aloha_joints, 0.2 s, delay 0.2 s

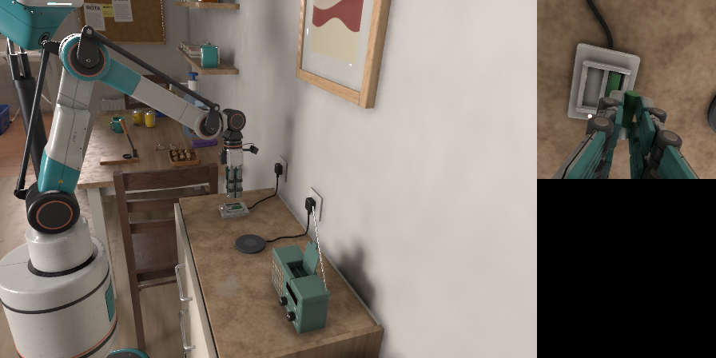R joints -14 20 123 -8 92 14, 577 98 96, 0 -14 -99, 0 -99 14, 14. Torso joints 18. Camera 289 -1057 692, 31 86 -42, 95 -32 4
[-0.238, 0.341, 2.152, -0.134, 1.604, 0.238, 0.12, 0.018]

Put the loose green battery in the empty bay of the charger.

[-0.269, 0.376, 2.185, -0.133, 1.608, 0.270, 0.10, 0.018]
